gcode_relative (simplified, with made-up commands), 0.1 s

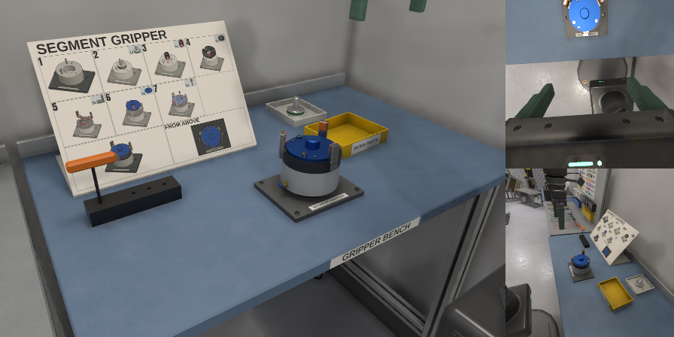R 369 110 366, 0 0 -100, 0 -100 0, 110. Base. Camera -18 593 459, 71 -48 -51, -56 -83 1

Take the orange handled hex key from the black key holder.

G91 G1 X-0.2 Y-0.5 Z0.1
M100 (base) 5.3 4.0 -0.2
